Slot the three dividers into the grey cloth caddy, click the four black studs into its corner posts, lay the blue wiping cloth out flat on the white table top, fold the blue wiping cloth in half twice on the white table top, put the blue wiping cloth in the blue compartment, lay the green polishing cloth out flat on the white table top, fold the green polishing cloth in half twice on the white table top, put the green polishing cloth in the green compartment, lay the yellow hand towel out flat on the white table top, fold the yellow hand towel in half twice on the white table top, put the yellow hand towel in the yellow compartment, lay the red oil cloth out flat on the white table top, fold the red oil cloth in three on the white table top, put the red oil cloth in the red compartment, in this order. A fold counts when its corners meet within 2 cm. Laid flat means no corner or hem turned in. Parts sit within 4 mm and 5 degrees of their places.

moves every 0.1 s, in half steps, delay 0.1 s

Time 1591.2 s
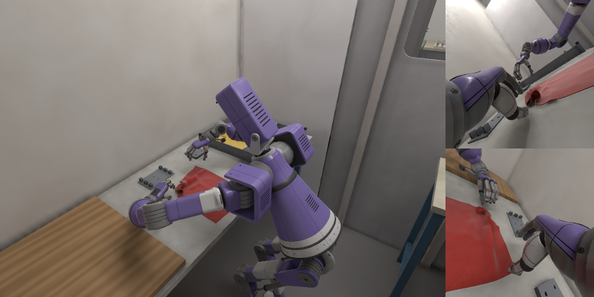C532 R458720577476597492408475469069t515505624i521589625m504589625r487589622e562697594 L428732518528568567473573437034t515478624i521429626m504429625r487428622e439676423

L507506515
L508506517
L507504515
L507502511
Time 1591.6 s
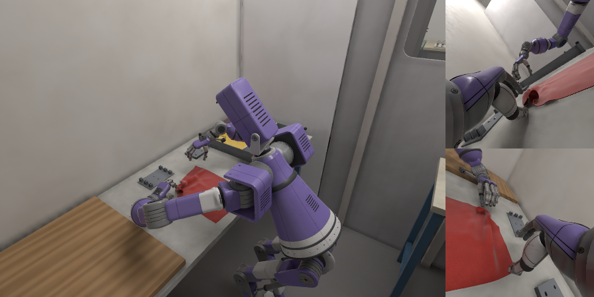C532 R458720577476597492408475469069t515505624i521589625m504589625r487589622e562697594 L430733522529568567473573437034t515478624i521429626m504429625r487428622e439677425

hold
hold
hold
L500502500
L502502502
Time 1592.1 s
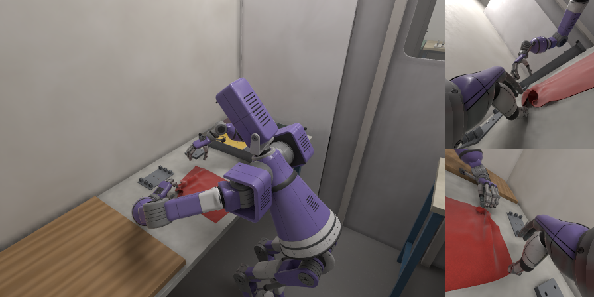C532 R458720577476597492408475469069t515505624i521589625m504589625r487589622e562697594 L431734523529568567473573437034t515478624i521429626m504429625r487428622e438677426

L505500505
L508498508
L508500510
L508500510
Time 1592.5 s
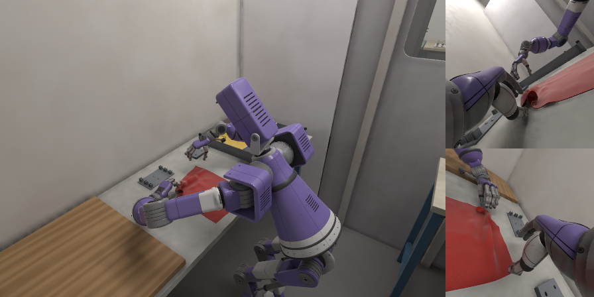C532 R458720577476597492408475469069t515505624i521589625m504589625r487589622e562697594 L432734524529568567473573437033t515477624i521429626m504429625r487428622e438677426

L508500510
L508500510
L508502510
L508502508
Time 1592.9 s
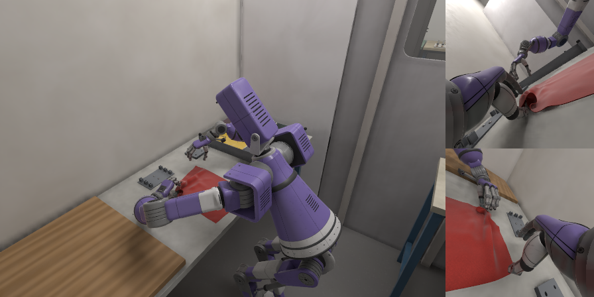C532 R458720577476597492408475469069t515505624i521589625m504589625r487589622e562697594 L434734526529568567473573437033t515477624i521429626m504429625r487428622e438678427

L506500509
L506500509
L505500511
L505500511
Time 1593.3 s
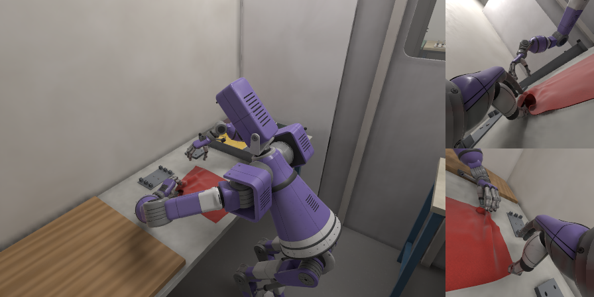C532 R458720577476597492408475469069t515505624i521589625m504589625r487589622e562697594 L435734528529568567473573437033t515477624i521429626m504429625r487428622e438678428

L505500511
L506498509
L508498510
L507500511
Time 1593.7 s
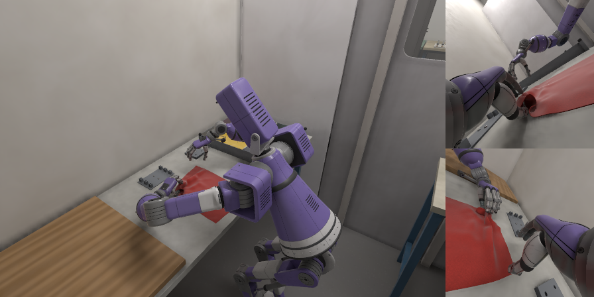C532 R458720577476597492408475469069t515505624i521589625m504589625r487589622e562697594 L437734531529568567473573437033t515477624i521429626m504429625r487428622e438678429

L506500509
L503498505
hold
hold
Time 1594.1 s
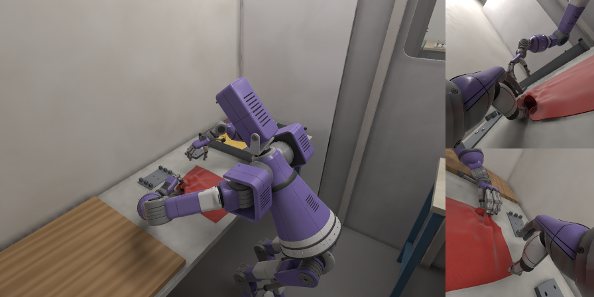C532 R458720577476597492408475469069t515505624i521589625m504589625r487589622e562697594 L438734532529568567473573437033t515477624i521429626m504429625r487428622e438678430

hold
L500500502t500496500i500506500m500505500r500506500
hold
L499500504t500496500i500506500m500505500r500506500
L499502504t500497500i500506500m500505500r500506500
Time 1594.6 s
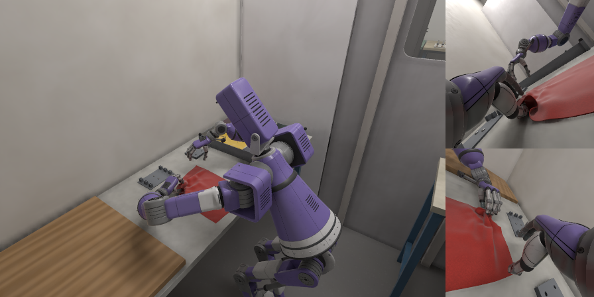C532 R458720577476597492408475469069t515505624i521589625m504589625r487589622e562697594 L438733533529568567473573437025t515474624i521434626m504433625r487433622e438678430

Lt500497500i500506500m500505500r500506500
Lt500497500i500506500m500505500r500506500
Lt500496500i500506500m500505500r500506500
Lt500496500i500506500m500505500r500506500
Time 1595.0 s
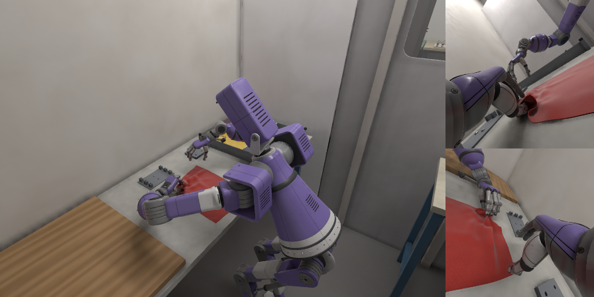C532 R458720577476597492408475469069t515505624i521589625m504589625r487589622e562697594 L438734533529568567473573437016t515471624i521441626m504439625r487440622e438679431

Lt500496500i500507500m500505500r500506500
L500498500t500496500i500507499m500506500r500506499
L498496500t500496500i500507499m500506500r500506499
Lt500496500i500506498m500506499r501506500
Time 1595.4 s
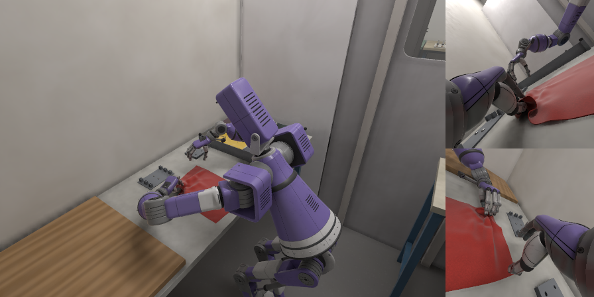C532 R458720577476597492408475469069t515505624i521589625m504589625r487589622e562697594 L438733533529568567473573437004t515466624i521448626m504445626r487448622e438679431

Lt500495500i500504499m500506500
Lt500495500m500505500
L502502500t500494500
Lt500493500
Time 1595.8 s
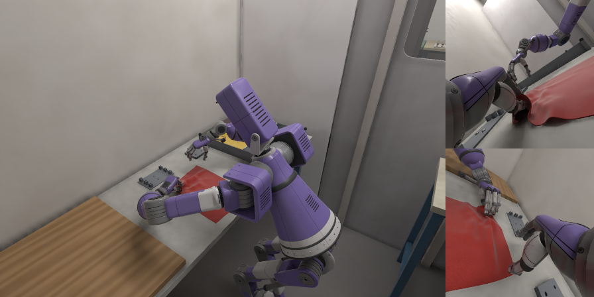C532 R458720577476597492408475469069t515505624i521589625m504589625r487589622e562697594 L438733533529568567473573437000t515464625i522450626m504452626r488453622e438678431

L500500500t500492499
Lt500489496i499507497m501503498
Lt501482493i498512495m501506497
Lt502476490i497516493m501508496
hold
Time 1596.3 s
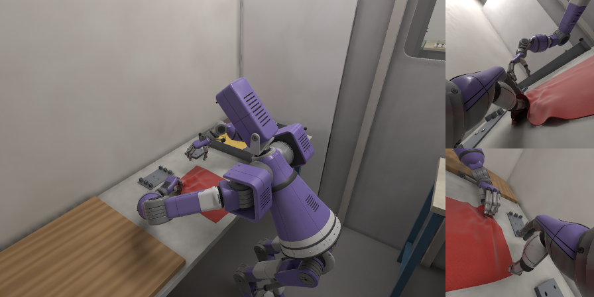C532 R458720577476597492408475469069t515505624i521589625m504589625r487589622e562697594 L438733533529568567473573437000t515463625i522450626m504452626r488453622e438679431

hold
Li494511495
hold
hold
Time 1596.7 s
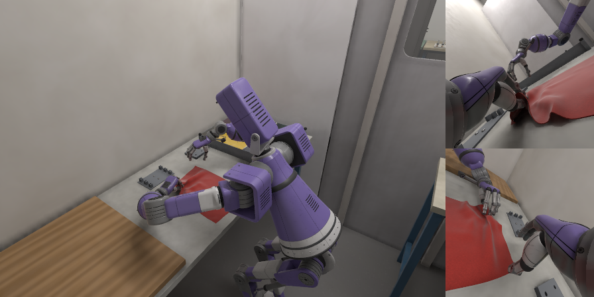C532 R458720577476597492408475469069t515505624i521589625m504589625r487589622e562697594 L438733533529568567473573437000t515461625i526453625m504453626r488453622e438679431

Li495512495
hold
Li496513494
L496500501498500500500
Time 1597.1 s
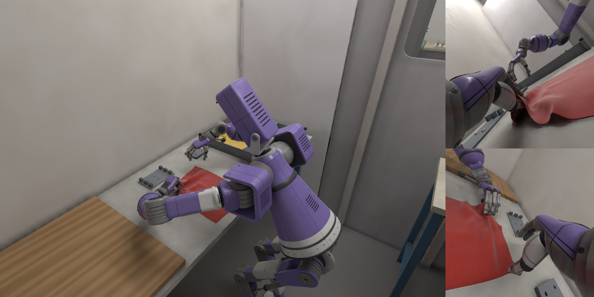C532 R458720577476597492408475469069t515505624i521589625m504589625r487589622e562697594 L438733533529568567473573437000t513461625i521451625m504452626r488453622e438679431

L492500500497502503500
L488498501493504504500i494510496
L484498500491506504500
L484496500489508505500
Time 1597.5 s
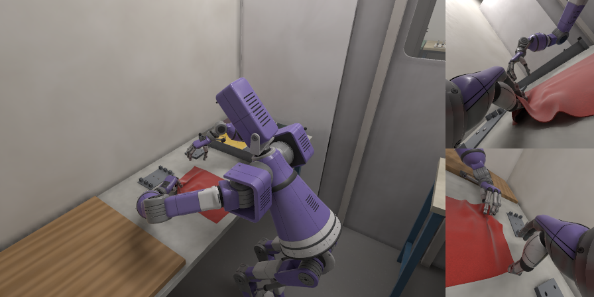C532 R458720577476597492408475469069t515505624i521589625m504589625r487589622e562697594 L436733533528571565471571435000t514461625i524453624m504452626r488453622e437677432

L484498502489506505500i499513494
L484496503491506506500
L484498503489508507500
L484498503489508507500
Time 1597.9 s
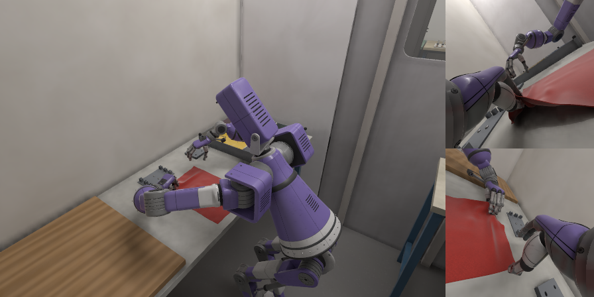C532 R458720577476597492408475469069t515505624i521589625m504589625r487589622e562697594 L433733533529576558465565432000t510460624i518450625m503451627r488453622e436673436

L485498505489508507500
L485500505489508507500e499494525
L485502507489508507500
L485504507489510507500
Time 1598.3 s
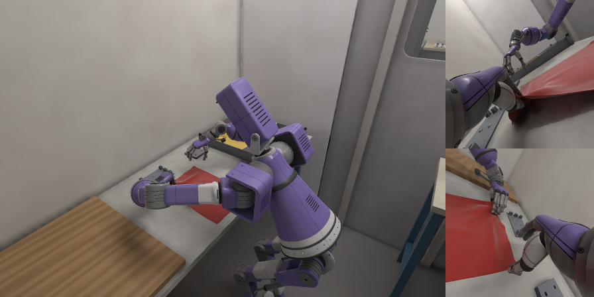C532 R458720577476597492408475469069t515505624i521589625m504589625r487589622e562697594 L429733534528582549458557429000t510460624i518450625m503451627r488453622e436671442

L486504509489510507500e501500533
L486502509489510507500
L487502507489508507500e502502528
L489502507491506506500
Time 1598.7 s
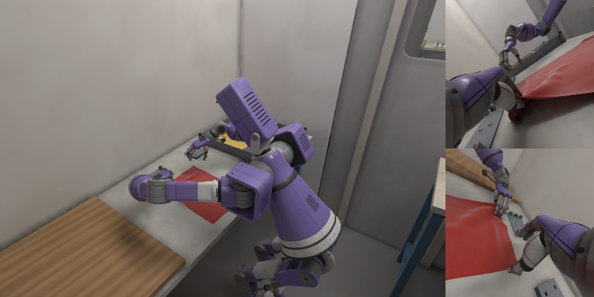C532 R458720577476597492408475469069t515505624i521589625m504589625r487589622e562697594 L426734535528587540450549429000t510460624i518450625m503451627r488453622e436670449

L491502504493506506500
hold
hold
hold
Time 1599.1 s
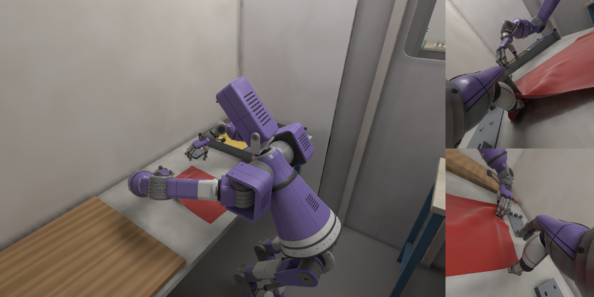C532 R458720577476597492408475469069t515505624i521589625m504589625r487589622e562696594 L424734536526590535445544428000t510460624i518450625m503451627r488453622e437670454

hold
hold
R500504484502502498500t500501500i500499500m500499500r500499500
R500508465501506494500t500503500i500497500m500497500r500498500
R502512444502508491500m500499500r500497500
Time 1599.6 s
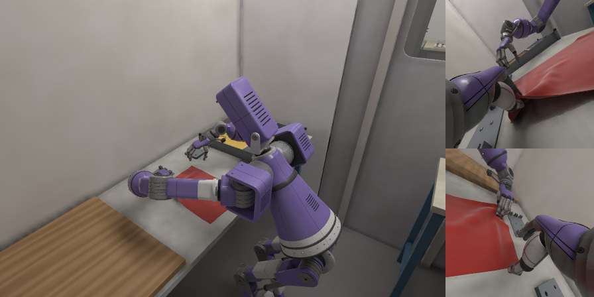C532 R458720576477597493408476469069t515505624i521589625m504589625r487589622e562696593 L424734536526590535445544428000t510460624i518450625m503451627r488453622e437670454

R505516429504510489500t501509500i500495500m500497500r500496500
R507518423503512487500t500503500m500497500
R507516423501512487500t500505500i500496500r500496500
R506516425503512487500t500501500r500498500
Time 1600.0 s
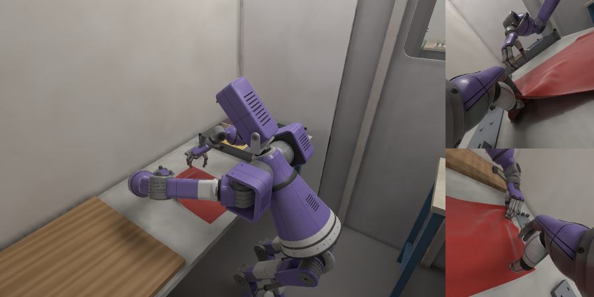C532 R459723562484599496404484476058t515511625i521584625m504586625r487585622e558698592 L424734536526590535445544428000t510460624i518450625m503451627r488453622e437670453

R504518425503512487500r500495500
R502522426503512487500t500508499i500495500m500497500
R499526433501510487500t500502500i500497500m500495500
R498524453500506492500t500506500i500496500m500498500
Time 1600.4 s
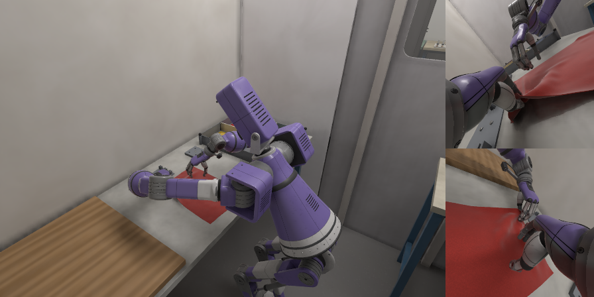C532 R460728546494600499401494485054t515514624i521581625m504584625r487581622e549702588 L424734536526590535445544428000t510460624i518450625m503451627r488453622e437670454

R497522476t500498500i500501500m500498500
R496524491t500498500i500501500m500499500
R497524495500498500500i500501500
R497524495
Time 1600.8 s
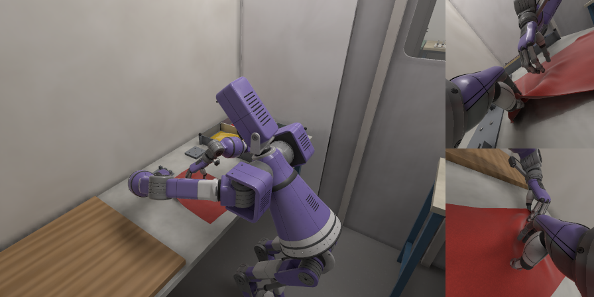C532 R460733539498600500401498488049t515516624i521579625m504580625r487580622e544705584 L424734536526590535445544428000t510460624i518450625m503451627r488453622e437670454

R494522493
R497518495
R499512496
R500508500
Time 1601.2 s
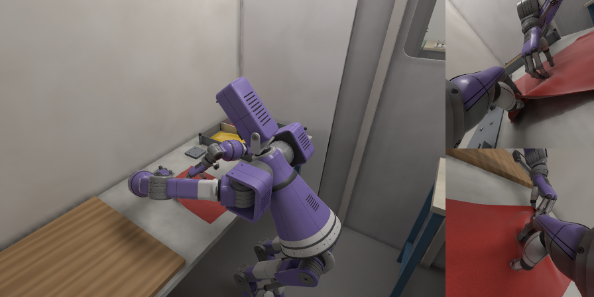C532 R459737538498600500401498487050t515514624i521579625m504580625r487580622e544708583 L424734536526590535445544428000t510460624i518450625m503451627r488453622e437670453

R500508500
hold
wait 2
R497508497 L497502497
R494508493 L494504491
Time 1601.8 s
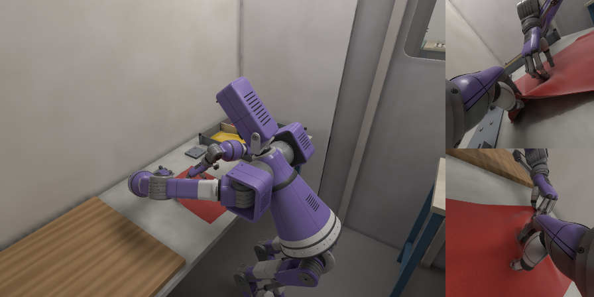C532 R459738538498600500401498487050t514514624i521579625m504580625r487580622e544708583 L424734536526590535445544428000t510460624i518450625m503451627r488453622e437670453

R493508485t502501501e489502496 L493504485500498500500
R491508479 L492502481
R491508477t503502501 L491500477500498500500
R491508477t504503500 L488500476500498500500
